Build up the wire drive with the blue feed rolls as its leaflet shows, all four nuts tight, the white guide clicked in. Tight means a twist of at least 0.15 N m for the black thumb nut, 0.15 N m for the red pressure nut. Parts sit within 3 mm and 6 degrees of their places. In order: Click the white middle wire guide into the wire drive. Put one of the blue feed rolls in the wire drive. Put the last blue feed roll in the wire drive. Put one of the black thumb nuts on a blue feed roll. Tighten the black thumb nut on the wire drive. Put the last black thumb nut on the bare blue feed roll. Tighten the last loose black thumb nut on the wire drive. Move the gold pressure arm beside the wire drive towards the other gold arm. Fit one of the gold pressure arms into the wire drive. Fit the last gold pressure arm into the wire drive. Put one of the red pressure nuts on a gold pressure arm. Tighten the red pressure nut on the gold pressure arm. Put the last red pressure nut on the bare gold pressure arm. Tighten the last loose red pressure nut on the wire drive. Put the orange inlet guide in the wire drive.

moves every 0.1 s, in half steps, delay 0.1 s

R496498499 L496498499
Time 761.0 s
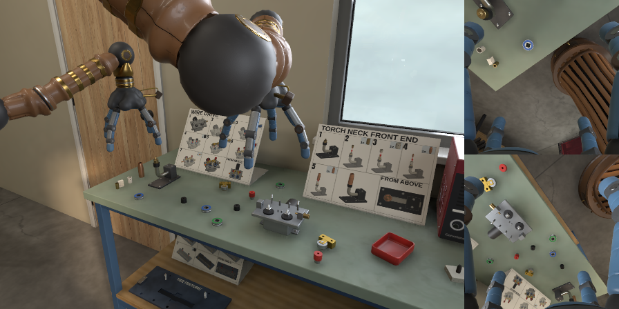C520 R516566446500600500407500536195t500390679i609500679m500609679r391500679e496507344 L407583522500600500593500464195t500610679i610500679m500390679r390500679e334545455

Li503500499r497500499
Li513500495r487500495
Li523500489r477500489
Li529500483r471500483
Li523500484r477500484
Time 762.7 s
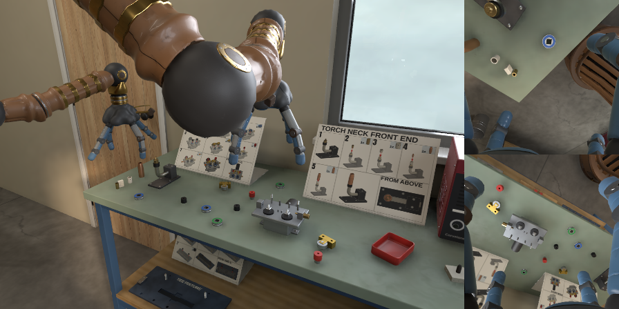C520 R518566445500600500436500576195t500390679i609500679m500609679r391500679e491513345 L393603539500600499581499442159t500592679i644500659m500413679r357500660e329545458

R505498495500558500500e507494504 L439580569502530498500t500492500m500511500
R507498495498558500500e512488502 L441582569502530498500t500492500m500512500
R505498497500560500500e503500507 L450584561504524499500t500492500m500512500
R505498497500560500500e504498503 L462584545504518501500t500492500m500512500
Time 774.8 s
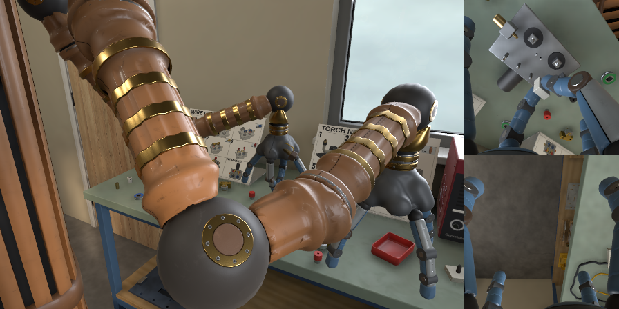C520 R571598383500600500596500527195t500390679i609500679m500609679r391500679e492548317 L532614484500600500451500413005t500513678i620500676m500488678r385500677e430569488

L503510495
L509520488
L512532482
L514540480
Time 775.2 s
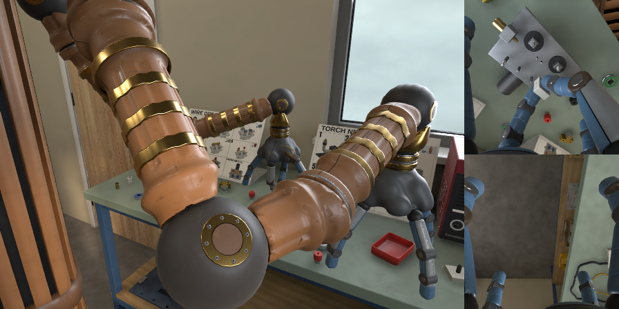C520 R571598383500600500596500527195t500390679i609500679m500609679r391500679e492548317 L533616483500600500451500413005t500513678i620500676m500488678r385500677e431569488

L509538488
L503526495
L498514500
hold
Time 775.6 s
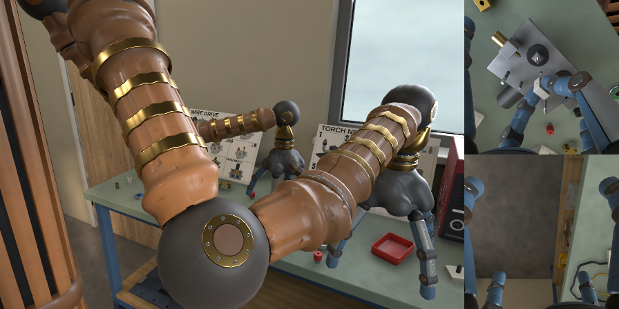C520 R571599383500600500596500527195t500390679i609500679m500609679r391500679e492548317 L536624480500600500451500413005t500513678i620500676m500488678r385500677e432568487

hold
hold
hold
L496502499
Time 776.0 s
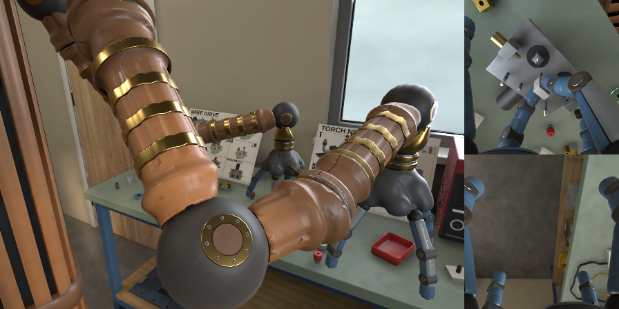C520 R571599383500600500596500527195t500390679i609500679m500609679r391500679e492548317 L536625480500600500451500413005t500513678i620500676m500488678r385500677e432569487

L495508497
L495510497502500502500
L494508499
L494508499500498500500
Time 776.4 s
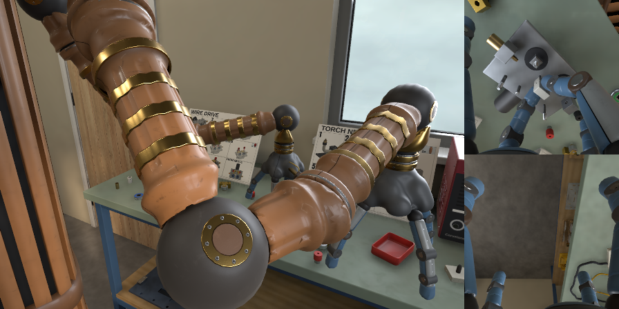C520 R571599383500600500596500527195t500390679i609500679m500609679r391500679e492548317 L535627479499600500451500413005t500513678i620500676m500488678r385500677e432569486

L494510499
L498508500500500500500
L498508500
L498510500
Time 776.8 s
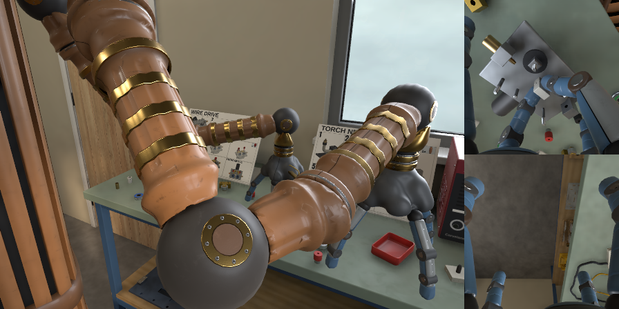C520 R571599383500600500596500527195t500390679i609500679m500609679r391500679e492548317 L535629479499600500451500413005t500513678i620500676m500488678r385500677e432569486

L496510499
hold
L498504500
hold
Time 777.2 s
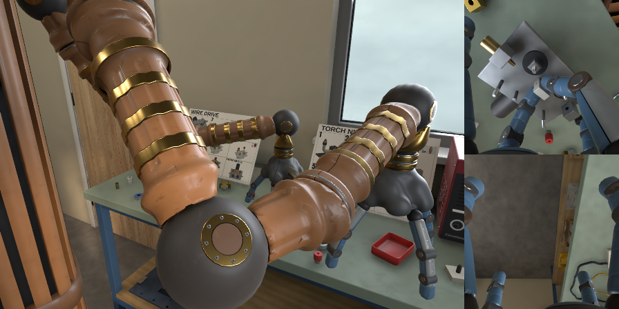C520 R571598383500600500596500527195t500390679i609500679m500609679r391500679e492548317 L535630479499600500451500413005t500513678i620500676m500488678r385500677e432569486

L498498500
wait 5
Lt500484490i499500500m501524484
Lt500495497i499500500m500507496
Lt500501500i501500500m500499500
Lt500501500i501500500m500499500
Lt500502500m500499500
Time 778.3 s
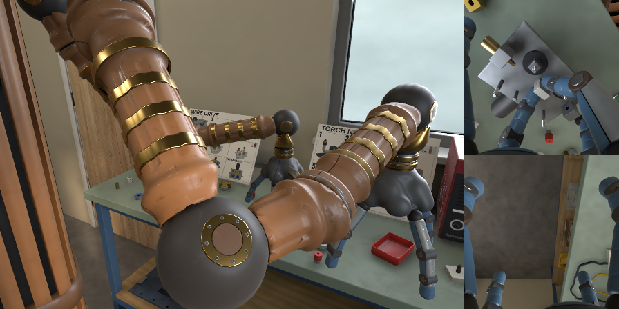C520 R571599383500600500596500527195t500390679i609500679m500609679r391500679e492548317 L535630479499600500451500413008t500514678i619500676m499487678r385500677e432569486

L496500499t500502499m500498499
Lt500506500i506500497m500493500r493500497
Lt500510501i514500492m501488500r483500491
Lt500508501i514500491r477500486
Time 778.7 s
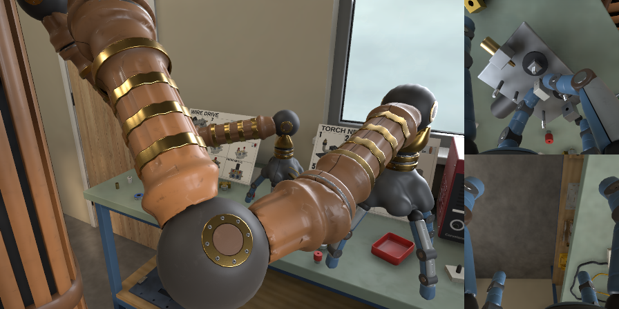C520 R571599383500600500596500527195t500390679i609500679m500609679r391500679e492548317 L535630479499600500451500413014t500517678i621500675m499484678r383500677e432569486

Li517500487m501494501r480500487
Li512500490m500498501r488500491
Lt500501500r493500494
Lr495500496
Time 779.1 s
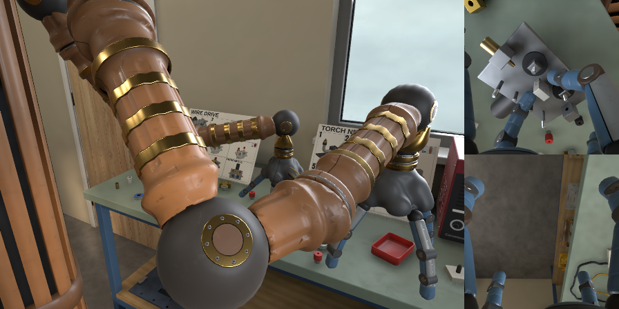C520 R571599383500600500596500527195t500390679i609500679m500609679r391500679e492548317 L535630479499600500451500413032t500525679i636500666m500474679r359500662e432569486

Li507500494
Li507500494
hold
L498492502i504500496
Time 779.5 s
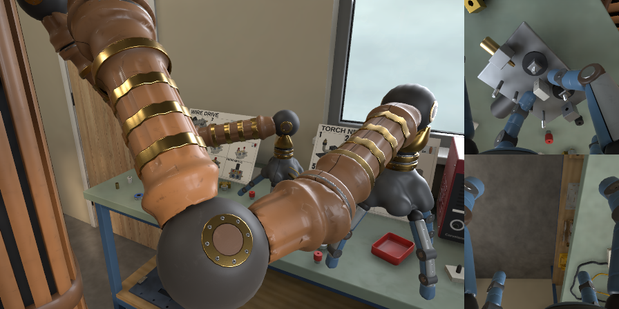C520 R571599383500600500596500527195t500390679i609500679m500609679r391500679e492548317 L535630479499600500451500413032t500526679i642500661m500474679r355500658e432569486

L498474502
L489454504500506500500t500503500i502500498m500497500
L457442511500528498500t500509500i504500496m500491500
L424444523500552498500t500510500m500490500
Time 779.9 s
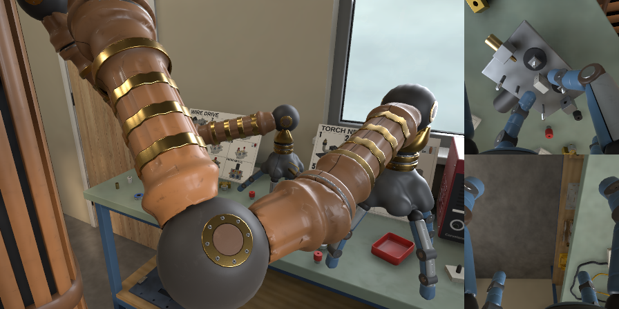C520 R571599383500600500596500527195t500390679i609500679m500609679r391500679e492548317 L534625479499600500450500414034t500526679i643500661m500473679r354500658e431569486

L403468535500568500500
L397494544500574500500i503500497
L396514548500574500500m500499500
L398522550502574502500i503500497
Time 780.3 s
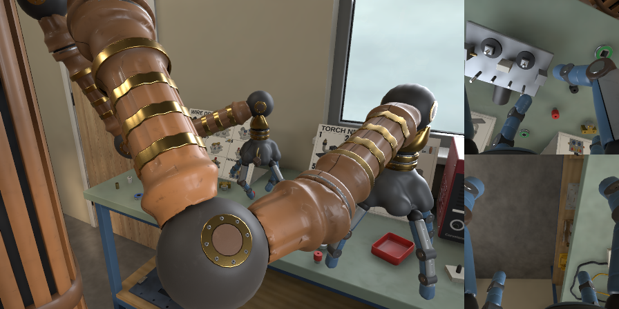C520 R571598383500600500596500527195t500390679i609500679m500609679r391500679e492549317 L516617486502600500416502446053t500536679i643500660m500464679r354500658e414577489

L398528548504572503500
L401532545502570502500i503500497
L401534545501570504500
L403534545501570504500
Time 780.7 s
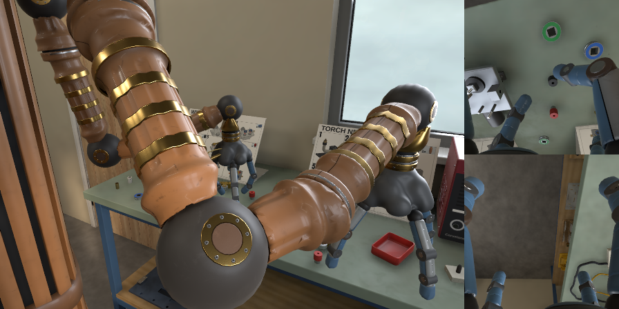C520 R571599383500600500596500527195t500390679i609500679m500609679r391500679e492548317 L494623497503600500400503499053t500536679i642500661m500464679r354500658e393583487

L407542544502566502500i503500497
L416554540502562502500
L441556527502542502500i503500497
L471550510502518502500i503500497
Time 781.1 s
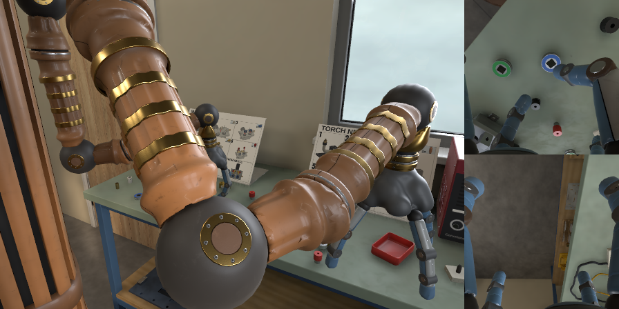C520 R571599383500600500596500527195t500390679i609500679m500609679r391500679e492548317 L474632506501600499413501549053t500536679i641500662m500464679r354500658e376585481

L491532502i503500497
L498512502i503500497
L498502500i503500497
hold
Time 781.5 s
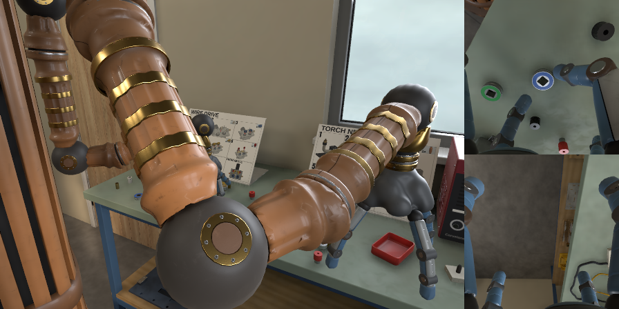C520 R571599383500600500596500527195t500390679i609500679m500609679r391500679e492548317 L471640508500600499417500556053t500536679i638500664m500464679r354500658e372585479

Li505500496
L498500502i506500495
L500506502
L500510502i505500496
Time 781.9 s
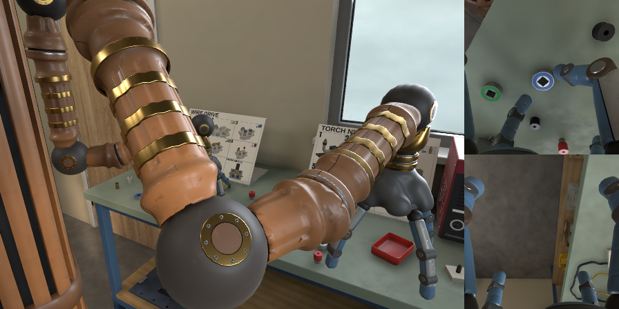C520 R571599383500600500596500527195t500390679i609500679m500609679r391500679e492548317 L471640508500600499417500555053t500536679i639500663m500464679r354500658e372585479

L500510502i505500496
L500508502i505500496
L500508502i503500497
L498510502500502498500
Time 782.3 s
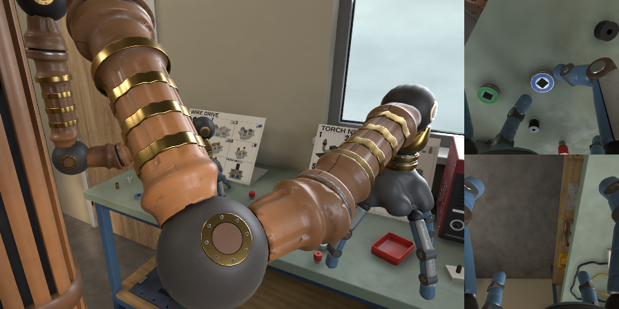C520 R571599383500600500596500527195t500390679i609500679m500609679r391500679e492548317 L472642508500600499417500555053t500536679i644500660m500464679r354500658e373585480

L498510502
L498510502
L498510502
L498510502
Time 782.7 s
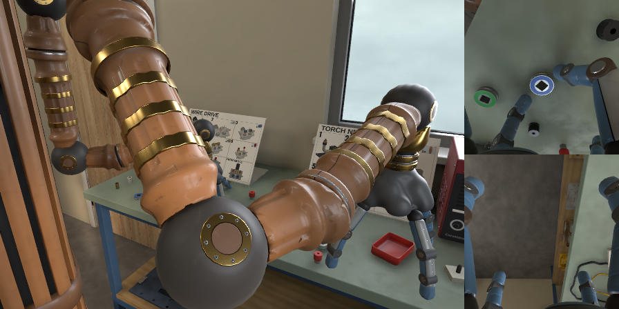C520 R571599383500600500596500527195t500390679i609500679m500609679r391500679e492548317 L472645508500600500417501556053t500536679i646500658m500464679r354500658e372585479

L498510502
L498498500
hold
L498500502
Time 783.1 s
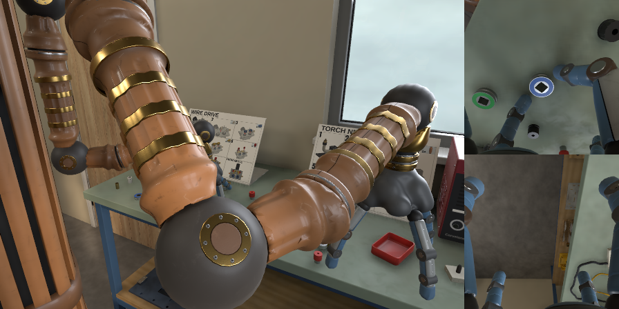C520 R571599383500600500596500527195t500390679i609500679m500609679r391500679e492548317 L472645508500600500417500556053t500536679i646500658m500464679r354500658e372585479

hold
hold
hold
Lt500496500m500505500
hold
